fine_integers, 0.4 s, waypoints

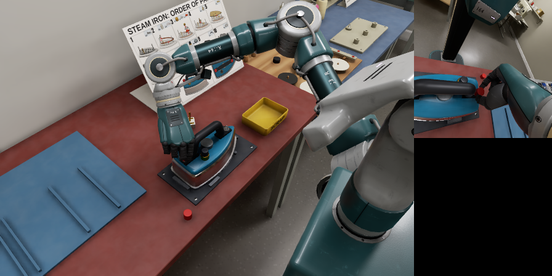R 443 -86 107, -1 -1 -100, -80 60 0, 7, tips 15 29 124, 16 59 125, 7 44 69, -9 40 61, -20 39 55. Base. Camera 113 308 707, 38 -57 -72, -83 -56 0
44314,-8629,10728,13960,-28059,35,703,1482,2938,12448,1577,5902,12534,680,4379,6913,-948,3992,6094,-2047,3935,5517,0,0,0

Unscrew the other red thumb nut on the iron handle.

44317,-8679,10740,15841,-27043,6,0,1586,4081,12153,1766,4721,12130,681,4380,6568,-947,3988,5755,-2080,3989,5237,11,0,-1
